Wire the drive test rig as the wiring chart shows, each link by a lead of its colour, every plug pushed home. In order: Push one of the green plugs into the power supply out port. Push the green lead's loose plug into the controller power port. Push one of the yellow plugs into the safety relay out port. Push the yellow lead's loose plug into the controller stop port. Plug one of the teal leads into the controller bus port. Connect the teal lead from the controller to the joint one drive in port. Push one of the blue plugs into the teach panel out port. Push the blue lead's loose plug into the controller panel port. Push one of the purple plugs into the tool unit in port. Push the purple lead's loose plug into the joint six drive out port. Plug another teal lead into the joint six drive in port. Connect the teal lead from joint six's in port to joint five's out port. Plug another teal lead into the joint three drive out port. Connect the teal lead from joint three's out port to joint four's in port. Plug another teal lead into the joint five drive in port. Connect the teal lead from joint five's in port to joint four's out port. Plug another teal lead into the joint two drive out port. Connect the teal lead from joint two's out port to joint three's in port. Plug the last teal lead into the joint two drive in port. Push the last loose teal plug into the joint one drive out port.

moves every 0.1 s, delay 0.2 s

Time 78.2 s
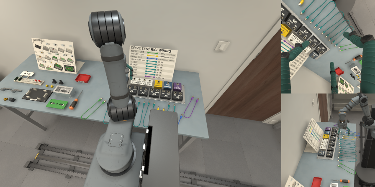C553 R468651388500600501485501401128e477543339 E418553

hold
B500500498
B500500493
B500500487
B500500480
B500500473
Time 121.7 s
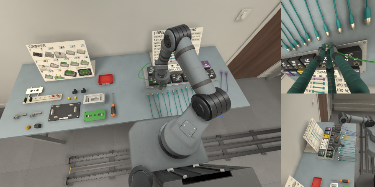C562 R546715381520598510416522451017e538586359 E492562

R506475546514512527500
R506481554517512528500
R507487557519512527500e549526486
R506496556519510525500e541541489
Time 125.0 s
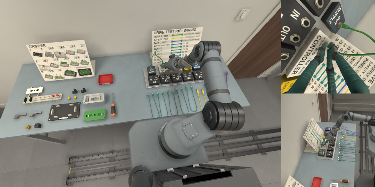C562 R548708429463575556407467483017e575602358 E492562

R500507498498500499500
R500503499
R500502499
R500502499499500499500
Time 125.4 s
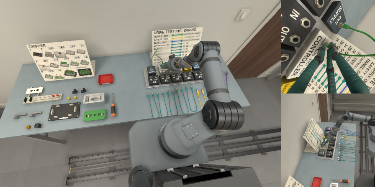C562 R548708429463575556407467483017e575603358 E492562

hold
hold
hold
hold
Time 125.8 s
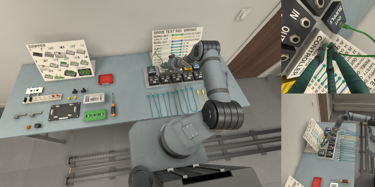C562 R548708428464575555407467483017e575602358 E492562

R500501500
R500501500500500500511
hold
hold
R500500501
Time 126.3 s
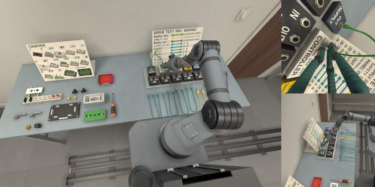C562 R548709428464575555407467483018e575602357 E492562

R501499500
R504492494
R508484487
R509480485
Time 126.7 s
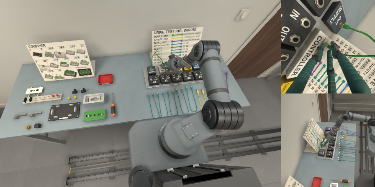C562 R548708428464575555407467483028e575602357 E492562

R507483488
R503491495
R500498499
hold
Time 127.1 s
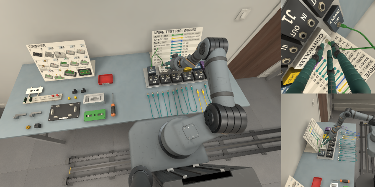C562 R552701423464575555407468484028e577594353 E492562

hold
hold
R500500500500499499500
R500501499500497498500
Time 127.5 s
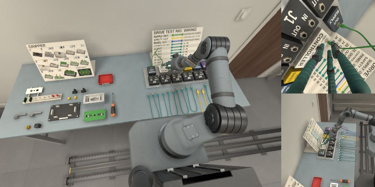C562 R552700422464575555407468483028e578593352 E492562

R501501497500496497500e500496508
R501501495501494496500e499490516
R499501495502493495500e497488516
R498502494502493494500e495489516
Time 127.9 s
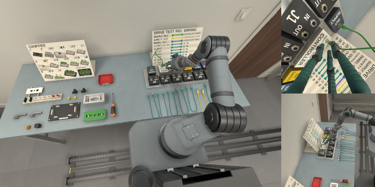C562 R552701422464576554407470480028e578593354 E492562

R498499493502493494500e495489514
R498500492501494495500e496493510
R499499496501497496500e495493507
R499500498500499498500
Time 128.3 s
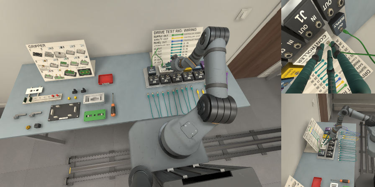C562 R552701419465577552407479469028e577587361 E492562

hold
hold
R501499499500499500503
R502493494501496498500
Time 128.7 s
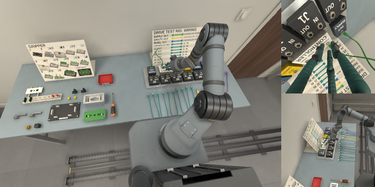C562 R551700418466578552408482466028e575586362 E492562

R502487487502492497500
R501485476503485494500
R500487467504480491500
R498492460506475488500
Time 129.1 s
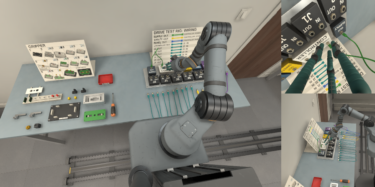C562 R552697415465578551410485460031e577582360 E492562

R495497455507472485500
R494499454507471483500
R492500456507472482500
R489502460508473481500
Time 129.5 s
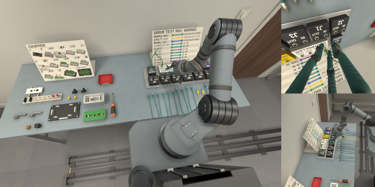C562 R551694401462580546425503434031e578575353 E492562

R485503466508473480500
R480506471508473479500
R475507475509474479500
R474508476509475479500
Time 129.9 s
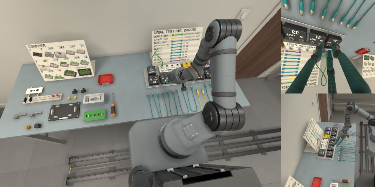C562 R546694381469586541469532410031e570571346 E492562

R477509477509475479500
R480509476509475478500
R483509474510475477500
R486509473511477478500e452517462
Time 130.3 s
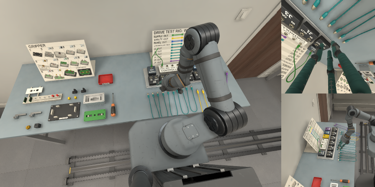C562 R536697370480588544517547413031e549573340 E492562

R487509473511477478500
R489510476510478479500
R490513484509480481500
R492516492507485485500
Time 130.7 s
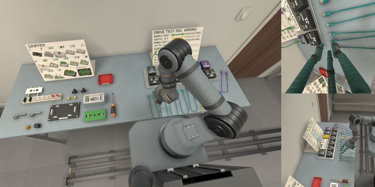C562 R529701358492584553562546436031e526580327 E492562

R495515496506488488500
R498512499504492493500
R500509500502496496500
R499505501
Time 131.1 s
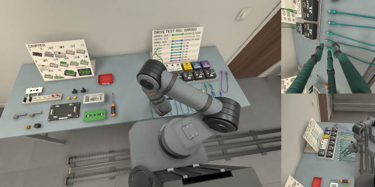C562 R525707353498579561585534460031e509593316 E492562

hold
R500500500500500500500
hold
B500499500
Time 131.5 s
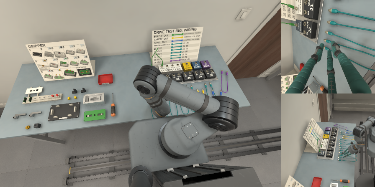C562 R525710353498578563588531464031e507597315 E492562

B500494500
B500486500
B500475500
B500465500
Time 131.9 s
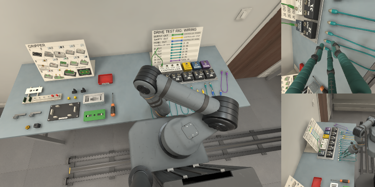C562 R526710353498578563588531464031e508597315 E492562

B500456500
B499449500
B499443500
B500438501
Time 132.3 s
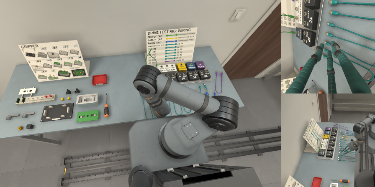C562 R525710353498578563588531464031e510597315 E492562

B500436501
B499435500
B499434500
B500436500
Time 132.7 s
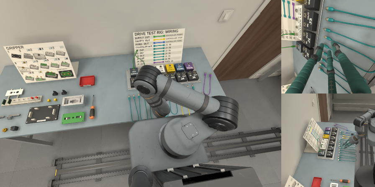C562 R525710353498578563588531464031e511597316 E492562

B500439500
B499444500
B499451500
B500459500
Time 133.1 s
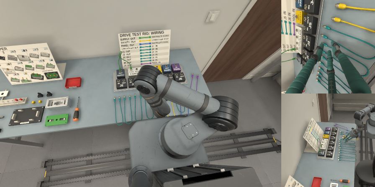C562 R525710353498578563588532464031e507597315 E492562

B500467500
B500477500
B500487500
hold
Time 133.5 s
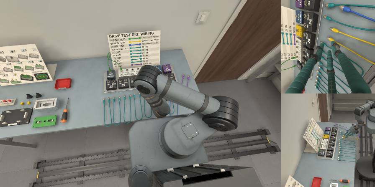C562 R525710353498578563588532464031e507597315 E492562

hold
hold
hold
hold
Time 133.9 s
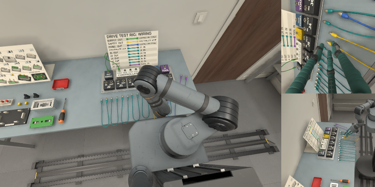C562 R525710353498578563588532464031e507597315 E492562

R499510504
R498518509
R499515511500499500500
R499509511
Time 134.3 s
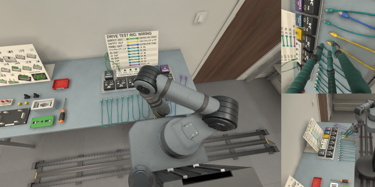C562 R525711354498578563588532464031e507599316 E492562

R499507509
R500507507
R500506505
R500506502
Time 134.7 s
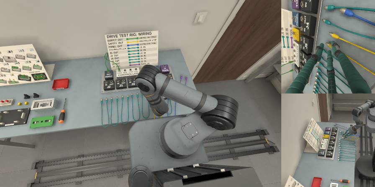C562 R524717358498578563588532464031e508604322 E492562

R500506500
R500505500500500500469
R499505499
R500505499
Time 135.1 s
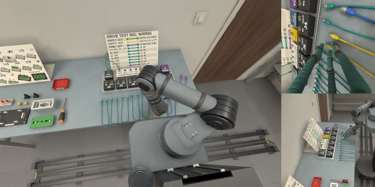C562 R525720359498578563588532464031e509606323 E492562

hold
hold
hold
R503493500498504502500
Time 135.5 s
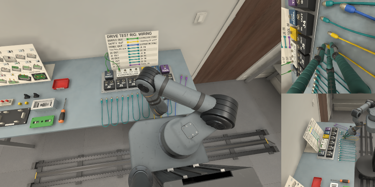C562 R524721359497577563588532465018e509608323 E492562

R503483499496507506500
R502474500495511511500
R502470501493516514500
R502469503491520517500e533453511
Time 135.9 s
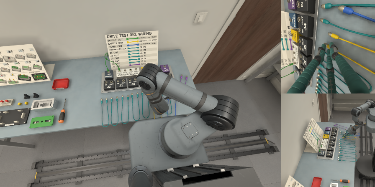C562 R525717359496579561584535459017e511602324 E492562

R502470505491522519500e539455508
R503471505491523520500
R503471505490524520500
R502471505490525520500
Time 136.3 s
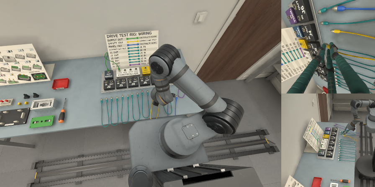C562 R525703360492585553558547434017e524582328 E492562

R501471505491525519500e539467486
R501470505492525519500e538471481
R501468504492525519500
R501469505492526519500
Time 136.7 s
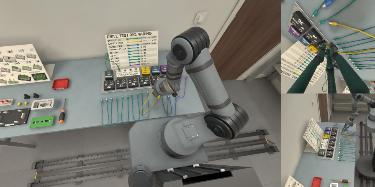C562 R526691362485588545514547413017e540566325 E492562

R501470507493526518500
R499474509494526518500
R498480513495525518500
R496491522496524518500
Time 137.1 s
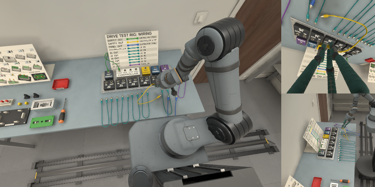C562 R527678364478588542473536411017e553555318 E492562

R493503532497523517500
R490516541498522516500
R489524547498521516500
R489528550499520516500
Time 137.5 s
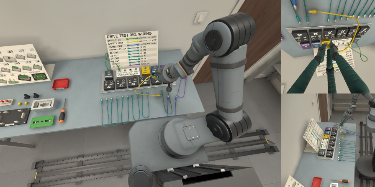C562 R525672374470584546431514429017e556555322 E492562

R490529550500520516500
R489530550501520516500
R489529550502519516500
R488529547502517515500
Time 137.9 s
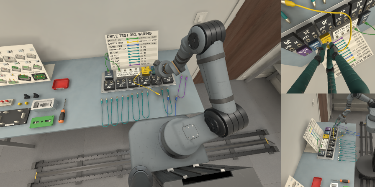C562 R520685395466578553412492454017e553571339 E492562

R489527542502515514500
R491522533501513512500
R493517524501510509500
R494511515502506506500
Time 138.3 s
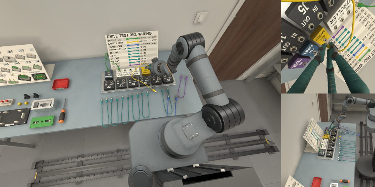C562 R516696414463570562407474475017e549591351 E492562

R496506507501504503500
R499502502
hold
R500500500
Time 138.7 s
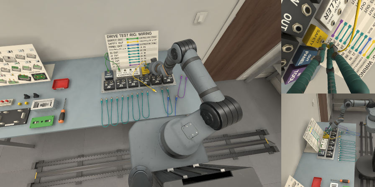C562 R513703423463564567409462486017e547600355 E492562

hold
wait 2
R499503499501500502500
R497505499502500504500
R498505499
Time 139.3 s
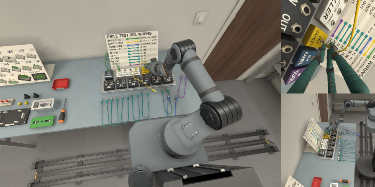C562 R512703424463564568409462487017e547600355 E492562

R499504500
R500504500
R500505500
R500503499496500497500
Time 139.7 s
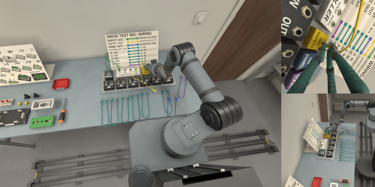C562 R512705423461562569410459486017e547603355 E492562

R500502499491500494500
R501501498489500493500
R501502497490500494500
R501505496493500496500
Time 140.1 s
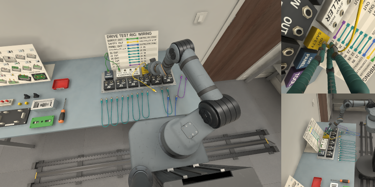C562 R512706424464567565408462488017e546601356 E492562

R501508497
R501512496498500499500
R502515496497500499500
R501514497
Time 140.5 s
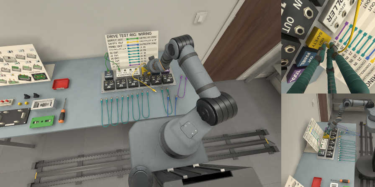C562 R512706424468574559406467491017e544597359 E492562

hold
R500507499498500500500
R500504500
R499503500
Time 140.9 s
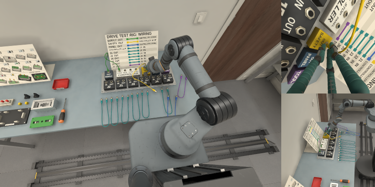C562 R512707424468575558406467491017e544598359 E492562

hold
R499503500500500500500
hold
hold
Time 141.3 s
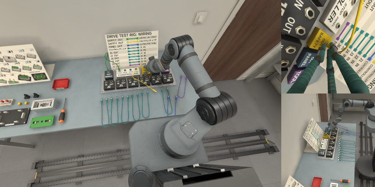C562 R512707423468575557406467492017e544597359 E492562

R499501500
R499500501500500500511
hold
hold
hold
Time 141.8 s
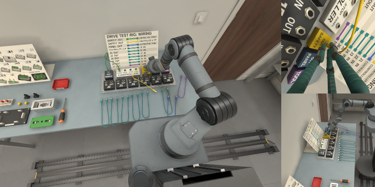C562 R512707423468575557406467492019e544597359 E492562

R501498499500500499500
R503492494497499497500e501487495
R506485486493499495500e501476493
R509476478488498490500
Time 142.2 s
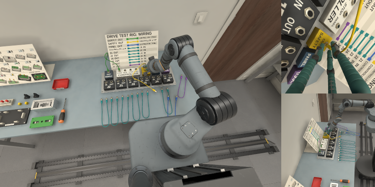C562 R512707423469576558406467492028e544597358 E492562

R509469472484496486503
R508470467480495482500
R507475462478494478500
R503486456478493475500
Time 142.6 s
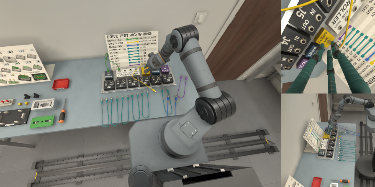C562 R515699416476585546403477493028e543581356 E492562

R504496452480493474500
R504509450484492474500
R503522452487492474500
R503530460492493475500
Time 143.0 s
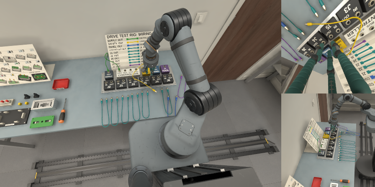C562 R518691396508599514402510484031e529569356 E492562

R503532468495494478500
R503529479498495483500
R504525489500497488500
R503518495500498493500
